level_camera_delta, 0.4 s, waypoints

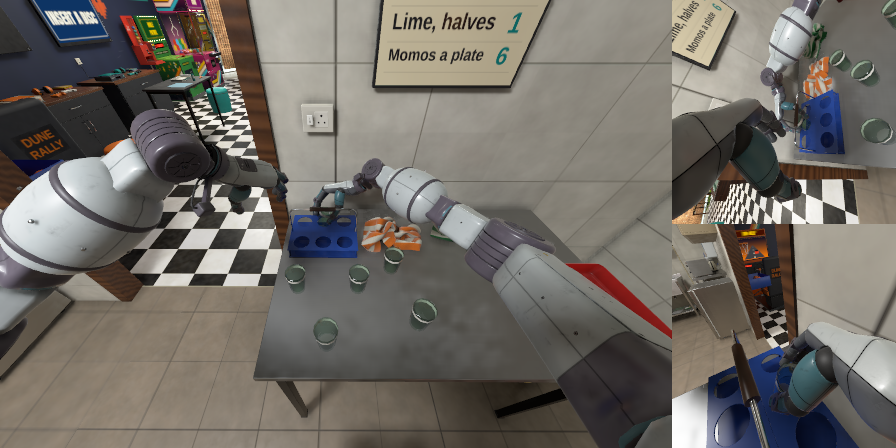R -47 563 655, -42 79 -44, -72 1 69, 51, tips 24 21 154, 30 93 155, 6 94 155. L -198 354 468, -24 89 38, -82 2 -57, 84, tips 21 -6 153, 30 -110 155, 6 -110 154. Base. Head 0 43. Camera 1501, 0 68 73, 100 0 0

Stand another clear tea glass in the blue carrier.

R500500501500500500515t499493500i500508500m500508499 L603501494507509505501t500500500i500500500m500501500 B500500500
